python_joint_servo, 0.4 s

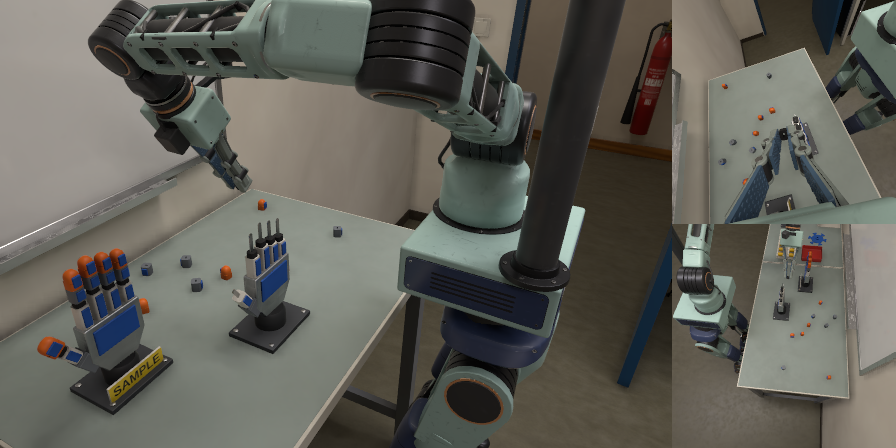R joints -94 64 -88 100 31 84 91, 386 175 310, -2 -56 -83, -100 4 0, 13. Torso joints 434. Base. Camera -124 759 644, 42 -77 -48, -87 -49 1
arm.servo_j([-1.644, 1.124, -1.542, 1.747, 0.538, 1.464, 1.596])
arm.gripper.move(0.013)
torso.move(0.434)
base.move(0.000, 0.000, 0.000)

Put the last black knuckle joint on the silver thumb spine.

arm.servo_j([-1.689, 1.260, -1.407, 1.661, 0.655, 1.458, 1.732])
arm.gripper.move(0.000)
torso.move(0.435)
